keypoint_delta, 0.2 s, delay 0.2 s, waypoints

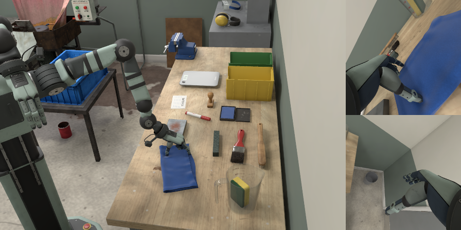R -396 488 744, 0 100 0, 55 0 -83, 81, tips 13 -10 103, 18 89 104, 3 90 105, -11 90 102. L -39 961 1093, 14 99 -2, -98 14 12, 61, tips 13 15 101, 13 -81 105, 6 -37 62, -8 -34 55. Camera 980, -4 57 82, 100 7 0

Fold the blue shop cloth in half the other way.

R500500500500500500500500500 L503502500512500499493502501t502489502i500500500m500501500r500500499
